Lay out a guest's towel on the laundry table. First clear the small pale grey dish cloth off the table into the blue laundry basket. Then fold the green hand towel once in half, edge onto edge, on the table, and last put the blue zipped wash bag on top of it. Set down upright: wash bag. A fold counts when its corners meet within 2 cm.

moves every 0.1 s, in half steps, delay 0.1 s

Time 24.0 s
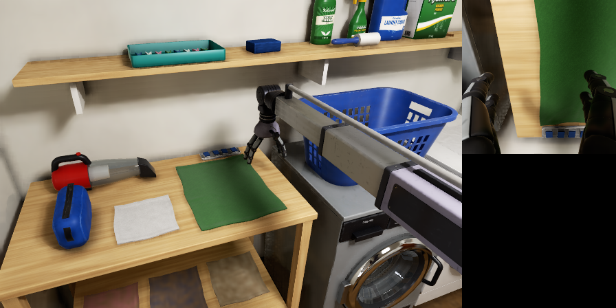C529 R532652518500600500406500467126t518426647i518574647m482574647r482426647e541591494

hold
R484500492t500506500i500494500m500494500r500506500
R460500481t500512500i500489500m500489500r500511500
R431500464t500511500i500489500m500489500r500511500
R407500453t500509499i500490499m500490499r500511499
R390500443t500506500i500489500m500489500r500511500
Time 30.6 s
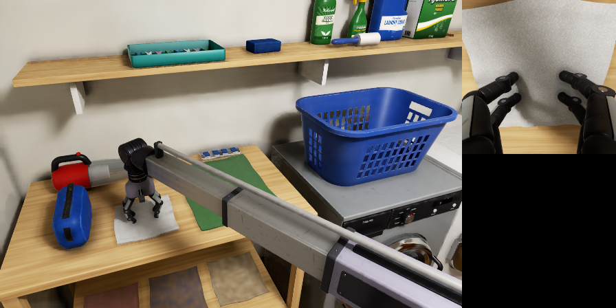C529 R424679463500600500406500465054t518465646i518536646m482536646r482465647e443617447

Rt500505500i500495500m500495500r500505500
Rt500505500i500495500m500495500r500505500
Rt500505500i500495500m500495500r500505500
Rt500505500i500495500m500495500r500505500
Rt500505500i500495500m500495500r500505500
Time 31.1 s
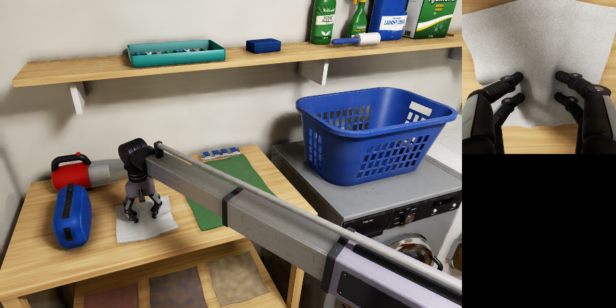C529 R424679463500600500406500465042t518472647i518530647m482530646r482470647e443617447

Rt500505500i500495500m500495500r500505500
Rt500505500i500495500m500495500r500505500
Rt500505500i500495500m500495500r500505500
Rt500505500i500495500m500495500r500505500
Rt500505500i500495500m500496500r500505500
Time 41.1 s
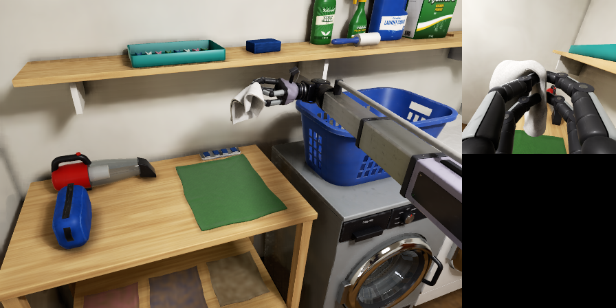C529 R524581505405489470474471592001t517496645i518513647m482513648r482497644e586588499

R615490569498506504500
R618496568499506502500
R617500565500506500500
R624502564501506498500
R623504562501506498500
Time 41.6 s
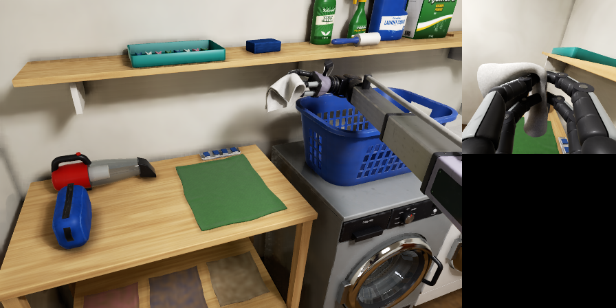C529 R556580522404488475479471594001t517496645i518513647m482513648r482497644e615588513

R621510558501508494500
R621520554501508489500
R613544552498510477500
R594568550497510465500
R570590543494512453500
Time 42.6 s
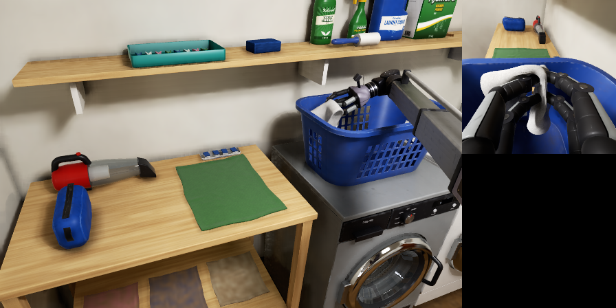C529 R600618544413549492484488598001t517496645i518512647m482513648r482497644e649588524

R577598515499510437500
R586592515499510437500
R598584514501508438500
R605572513501508438500
R613560510502506436500
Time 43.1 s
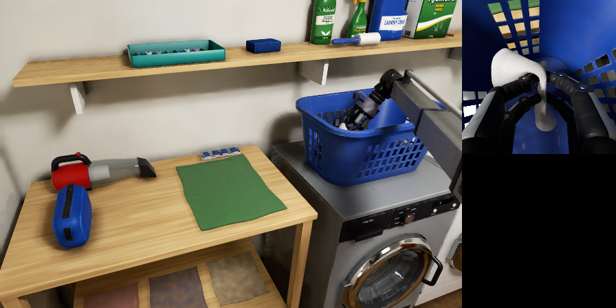C529 R624641548450587498488496599001t517496645i518512647m482513648r482496645e650588525

R616548507501506438500
R607532507503504444500
R599520508502502450500
R576510503501502461500
R550504502500502473500
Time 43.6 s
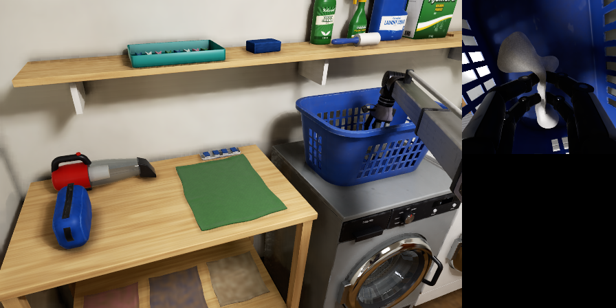C529 R651649550493600500490500600001t517496645i518512647m482512647r482496645e651588525

R526500501501500485500
R508500502
hold
hold
hold
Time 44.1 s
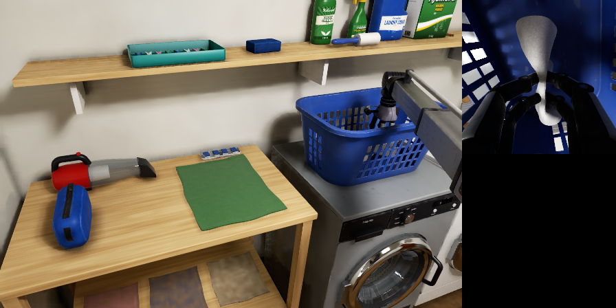C529 R655649550500600500490500600001t517495645i518512647m482512647r482496645e651588525

hold
hold
hold
hold
R500508500e500510500
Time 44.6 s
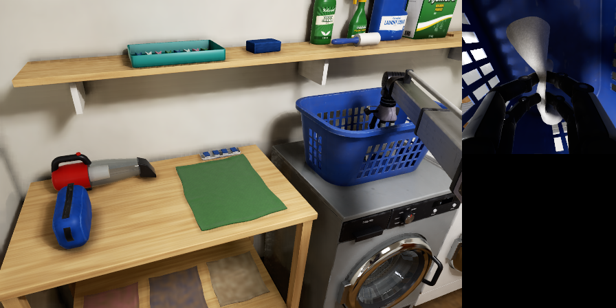C529 R655649550500600500490500600001t517495645i518512647m482512647r482496645e651588525

R500524500e500524500
R500540500e500538500
R500544500e500544500
R500536500e500536500
R500520500e500520500
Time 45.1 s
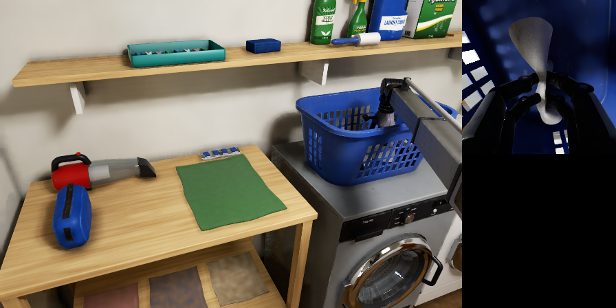C529 R655658550500600500490500600001t517495645i518512647m482512647r482496645e651596525

hold
hold
hold
hold
hold
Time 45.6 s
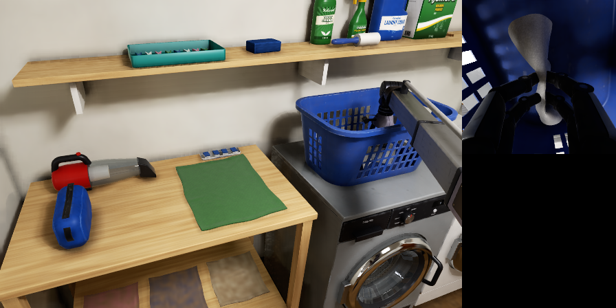C529 R655659550500600500490500600001t517495645i518512647m482512647r482496645e651597525

hold
Rt502525484i500461474m500460473r500535475
Rt502513491i500473484m500473483r500521486
Rt501492499i500498496m500497495r500495498
Rt501478501i500514500m500514499r500478502
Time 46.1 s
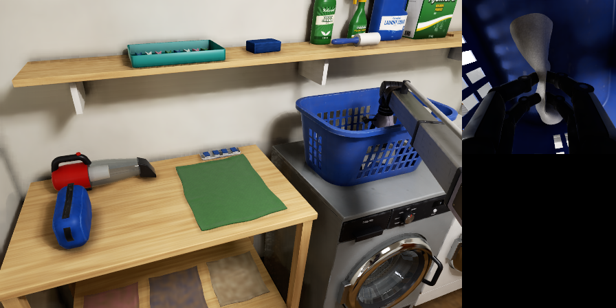C529 R655659550500600500490500600002t518493645i518511646m482513646r482495644e651597525

Rt501477502i500518501m500517500r500475503
Rt501482502i500518502m500517502r500477503
Rt500494501i500508501m500507501r500491501
Rt500501500i500502500r500498500
Rt500502500i500499500m500499500r500502500
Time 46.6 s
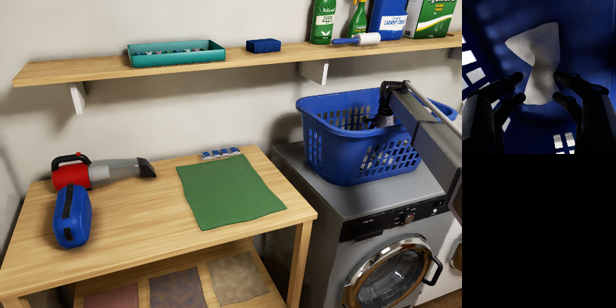C529 R655659550500600500490500600042t518471647i518529647m482529647r482471647e651597525

hold
hold
hold
hold
hold
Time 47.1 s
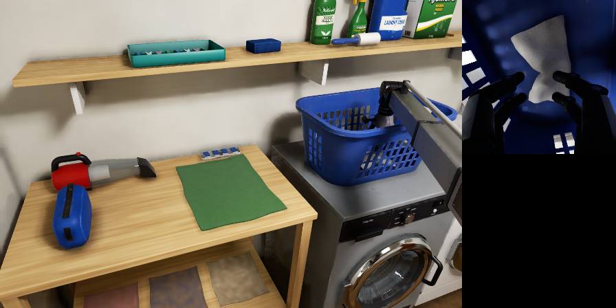C529 R655659550500600500490500600040t519472647i518528647m482528647r482472647e651597525

hold
hold
hold
hold
hold
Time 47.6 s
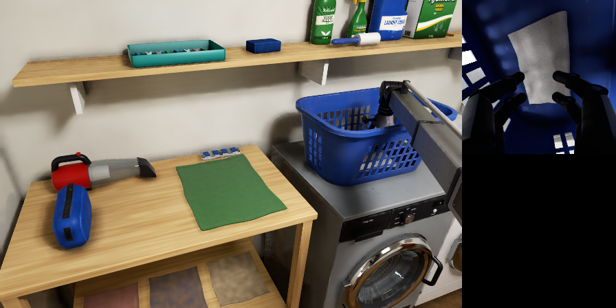C529 R655659550500600500490500600040t519472647i518528647m482528647r482472647e651597525

R476500499501502512500
R446496501501504525500
R418490500501506540500
R399480502500508551500
R387468499501508558500
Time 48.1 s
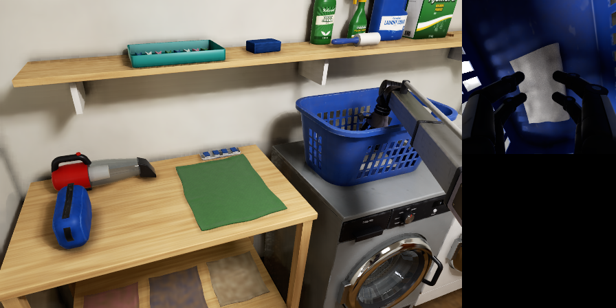C529 R639656550475597501495497600040t519472647i518528647m482528647r482472647e650597525

R385454500500506560500
R390440498499504562500
R394428498498504564500
R404416496498504564500
R410404494497502565500
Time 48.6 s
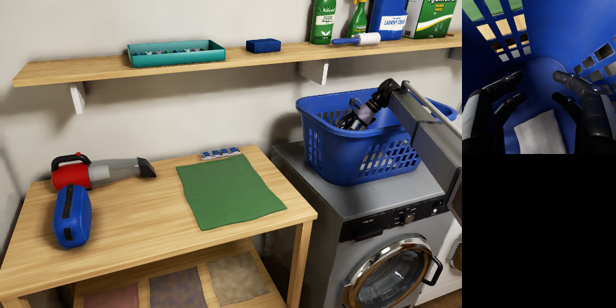C529 R610640550429570503501497600040t519472647i518528647m482528647r482472647e649597523

R424396492498500564500
R434390490498498564500
R443384484498496564500
R444380478498496564500
R433390463498494555500
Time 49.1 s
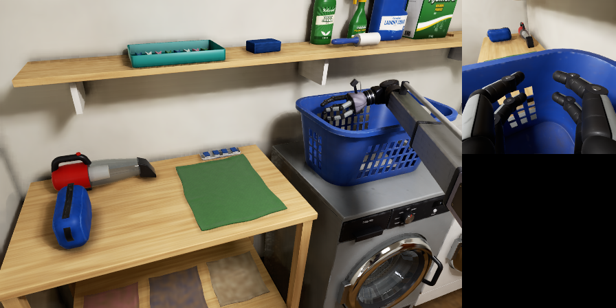C529 R592612547403524501501499600040t519472647i518528647m482528647r482472647e647597521

R416408448498492546500
R398440435499492530500
R387466426498494517500
R383484419500494509500
R383494415500494504500
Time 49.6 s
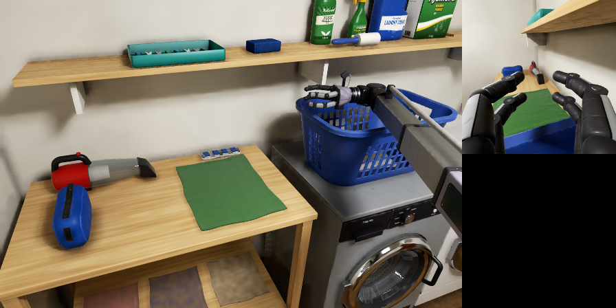C529 R566597530400500495495500600040t519472647i518528647m482528647r482472647e626597508

R391498414499494502500
R394500411500494500500
R394502407500494500500
R398506407501494498500
R404516405501492494500
